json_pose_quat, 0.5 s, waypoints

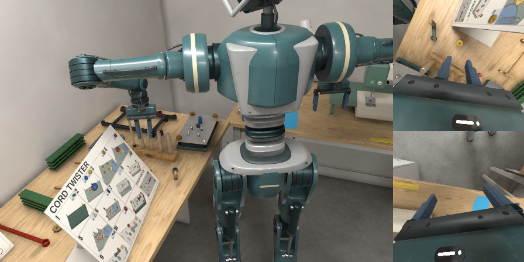R 273 -332 166, 0 0 -100, 0 100 0, 110. L 167 435 163, -23 0 -97, 0 100 0, 33. Base. Camera -903 210 869, 84 2 -55, -3 -100 -7
{"right": {"position": [0.273, -0.332, 0.166], "rotation": [0.001, 0.000, 1.000, 0.000], "gripper": 0.110}, "left": {"position": [0.167, 0.435, 0.163], "rotation": [0.118, -0.002, -0.993, 0.001], "gripper": 0.033}, "base": [0.000, 0.000, 0.000]}

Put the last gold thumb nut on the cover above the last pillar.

{"left": {"position": [0.125, 0.439, 0.016], "rotation": [0.122, 0.003, -0.993, -0.002]}}
